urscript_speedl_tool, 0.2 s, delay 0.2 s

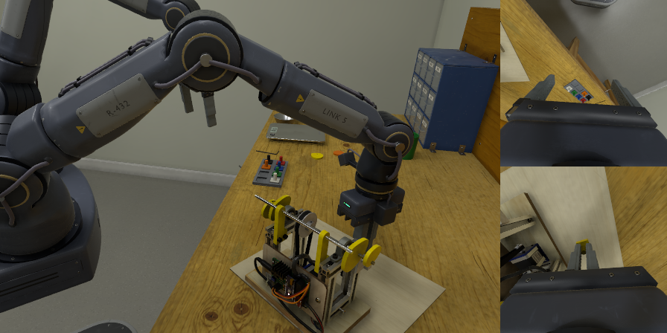R 220 425 527, 0 100 0, 90 0 44, 9. L -120 261 816, 10 99 9, -57 -1 82, 110. Camera 1308, 1 44 90, 100 -1 0

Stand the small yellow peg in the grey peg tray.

speedl(in_tool([0.245, 0.024, -0.005, 0.02, 0.00, -0.42]), a=5) # right
rq_move(254) # right
speedl(in_tool([-0.010, 0.099, 0.082, -0.04, -0.63, -0.15]), a=5) # left
rq_move(155) # left
